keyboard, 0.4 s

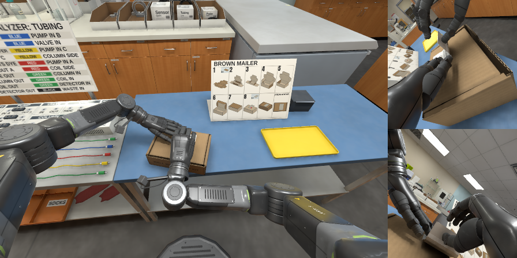R -45 462 379, 8 53 84, 5 -85 53, 23, tips 16 27 125, 22 65 126, 4 65 125, -13 65 122, -27 67 109. L -135 557 438, 16 99 -2, -98 17 11, 31, tips 55 -104 75, 27 -144 96, 5 -156 98, -18 -146 96, -40 -123 85. Base. Head -3 46. Camera 1399, 0 74 67, 100 0 0

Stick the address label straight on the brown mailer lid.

R> x1 thumb -1 0 -1 L> a1 f2 x15 middle 0 3 3 ring -1 0 1
